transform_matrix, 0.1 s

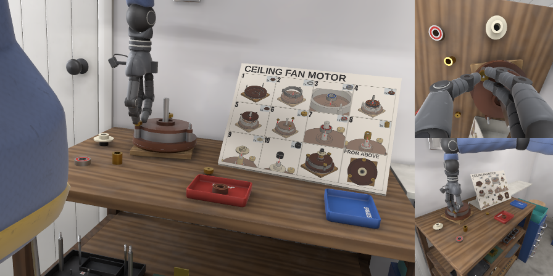R 796 52 108, 0 1 -100, 99 11 0, 5, tips 0 -18 175, 15 11 177, -15 10 177. Base. Camera -189 -428 350, 93 26 -26, 29 -96 7
matrix: -0.107 0.994 0.000 0.796 0.994 0.107 0.008 0.052 0.008 0.001 -1.000 0.108; gripper: 0.005; thumb: 0.000 -0.018 0.175; index: 0.015 0.011 0.177; middle: -0.015 0.010 0.177
base: 0.000 0.000 0.000

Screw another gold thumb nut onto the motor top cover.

matrix: -0.112 0.994 0.001 0.796 0.994 0.112 0.007 0.053 0.007 0.001 -1.000 0.106; gripper: 0.000; thumb: 0.000 -0.015 0.174; index: 0.015 0.008 0.176; middle: -0.015 0.006 0.176
